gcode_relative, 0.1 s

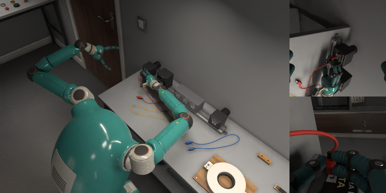R 567 290 73, 23 95 -20, 0 20 98, 5, tips 0 -23 147, 12 -1 139, -12 -1 139. L 437 441 192, 72 -25 -65, 69 13 71, 126, tips 0 75 145, 12 -74 147, -12 -74 147. Base. Camera -222 -583 1165, 45 49 -75, 73 -68 0

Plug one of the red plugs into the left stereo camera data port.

T1 G91 G1 X1.6 Y0.4 Z0.2 A0.0 B0.0 C0.0 S0.0
